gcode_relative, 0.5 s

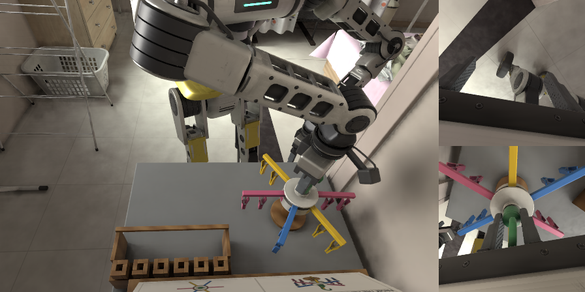R 458 -36 948, 0 0 -100, 35 -94 0, 27. L 218 250 642, 0 0 -100, 26 -97 0, 110. Base. Camera 642 -372 1405, -57 34 -74, 43 90 7

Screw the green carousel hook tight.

T1 G91 G1 X0.0 Y0.3 Z-1.1 A-0.3 B0.3 C-47.9 S21.3
